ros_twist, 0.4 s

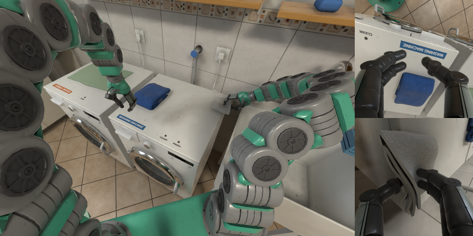R 591 -479 23, 49 53 -69, 47 51 72, 17, tips 0 -21 145, 12 12 147, -12 13 147. L 550 100 175, 0 0 -100, 50 87 0, 26, tips 0 22 145, 12 -21 147, -12 -21 146. Camera 26 -19 639, 64 -16 -75, -24 -97 0

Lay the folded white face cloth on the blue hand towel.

right_twist: {linear: {x: -0.004, y: -0.004, z: 0.003}, angular: {x: 0.00, y: 0.00, z: 0.00}}
right_gripper: {position: 0.000}
right_thumb: {thumb_x: 0.000, thumb_y: 0.013, thumb_z: -0.003}
right_index: {index_x: 0.000, index_y: -0.013, index_z: -0.005}
right_middle: {middle_x: 0.000, middle_y: -0.011, middle_z: -0.003}
left_twist: {linear: {x: 0.000, y: -0.001, z: 0.000}, angular: {x: 0.00, y: 0.00, z: 0.00}}
left_gripper: {position: 0.026}
left_thumb: {thumb_x: 0.000, thumb_y: 0.000, thumb_z: 0.000}
left_index: {index_x: 0.000, index_y: 0.000, index_z: 0.000}
left_middle: {middle_x: 0.000, middle_y: 0.000, middle_z: 0.000}
